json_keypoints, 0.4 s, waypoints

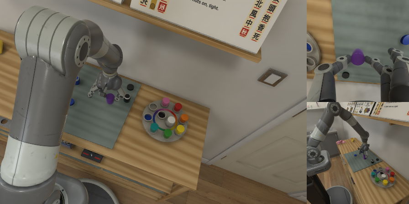R 588 27 110, 0 -1 -100, -5 100 -1, 35, tips 0 -31 175, 30 94 176, 0 28 177, -30 97 176. Base. Camera 85 -201 926, 57 1 -82, 29 -94 19
{"arm": {"points": [587.8, 27.4, 229.6, 589.3, -1.0, 109.8, 586.6, 54.4, 109.5], "thumb": [0.0, -30.8, 175.4], "index": [30.3, 94.4, 176.2], "middle": [0.0, 27.9, 177.4], "ring": [-30.3, 96.8, 175.9]}, "base": [0.0, 0.0, 0.000]}

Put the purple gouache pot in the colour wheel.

{"arm": {"points": [638.9, -109.6, 240.5, 637.6, -130.2, 120.6, 639.4, -89.5, 120.5], "thumb": [0.0, -18.0, 171.3], "index": [30.3, 94.9, 176.4], "middle": [0.0, 8.8, 171.4], "ring": [-30.3, 96.4, 176.1]}}
